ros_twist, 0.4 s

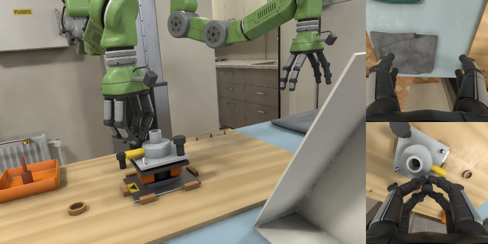R 535 -174 115, 0 0 -100, 44 -90 0, 1, tips 18 -8 147, 18 9 147, -18 9 147, -18 -8 147. L 478 386 153, 0 0 -100, 0 -100 0, 126, tips 18 74 147, 18 -74 147, -18 -74 147, -18 74 147. Base. Camera 1091 -290 280, -89 38 -25, 41 91 -9

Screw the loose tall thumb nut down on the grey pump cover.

right_twist: {linear: {x: -0.001, y: 0.001, z: -0.001}, angular: {x: 0.00, y: 0.01, z: -1.01}}
right_gripper: {position: 0.000}
right_thumb: {thumb_x: 0.000, thumb_y: 0.043, thumb_z: -0.022}
right_index: {index_x: 0.000, index_y: -0.059, index_z: -0.036}
right_middle: {middle_x: 0.000, middle_y: -0.061, middle_z: -0.035}
right_ring: {ring_x: 0.000, ring_y: 0.061, ring_z: -0.036}
left_twist: {linear: {x: 0.000, y: 0.000, z: 0.000}, angular: {x: 0.00, y: 0.00, z: 0.00}}
left_gripper: {position: 0.126}
left_thumb: {thumb_x: 0.000, thumb_y: 0.000, thumb_z: 0.000}
left_index: {index_x: 0.000, index_y: 0.000, index_z: 0.000}
left_middle: {middle_x: 0.000, middle_y: 0.000, middle_z: 0.000}
left_ring: {ring_x: 0.000, ring_y: 0.000, ring_z: 0.000}
cmd_vel: {linear: {x: 0.000, y: 0.000}, angular: {z: 0.000}}
